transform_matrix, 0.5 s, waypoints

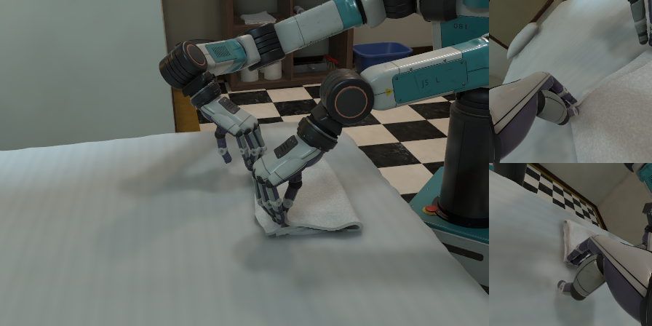R 624 -315 29, 0 0 -100, -24 97 0, 46, tips 15 17 122, 21 78 123, 4 78 123, -13 78 120, -27 80 107. L 770 -132 38, -1 0 -100, -69 72 0, 0, tips 16 -40 123, 22 -56 122, 4 -52 124, -12 -48 120, -28 -50 106. Camera 1405 294 490, -72 -55 -43, -59 80 -5
right matrix: -0.970 -0.243 -0.002 0.624 -0.243 0.970 0.001 -0.315 0.001 0.001 -1.000 0.029; gripper: 0.046; thumb: 0.015 0.017 0.122; index: 0.021 0.078 0.123; middle: 0.004 0.078 0.123; ring: -0.013 0.078 0.120; little: -0.027 0.080 0.107
left matrix: -0.725 -0.689 -0.008 0.770 -0.689 0.725 -0.004 -0.132 0.008 0.003 -1.000 0.038; gripper: 0.000; thumb: 0.016 -0.040 0.123; index: 0.022 -0.056 0.122; middle: 0.004 -0.052 0.124; ring: -0.012 -0.048 0.120; little: -0.028 -0.050 0.106

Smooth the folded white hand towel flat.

right matrix: -0.970 -0.243 -0.002 0.624 -0.243 0.970 0.001 -0.315 0.002 0.001 -1.000 0.029; index: 0.021 0.079 0.123; middle: 0.004 0.077 0.123; ring: -0.013 0.079 0.120
left matrix: -0.731 -0.682 0.037 0.771 -0.683 0.730 -0.036 -0.134 -0.002 -0.051 -0.999 0.035; gripper: 0.020; thumb: 0.014 -0.029 0.121; index: 0.020 -0.067 0.123; middle: 0.004 -0.068 0.122; ring: -0.012 -0.063 0.120; little: -0.028 -0.066 0.108
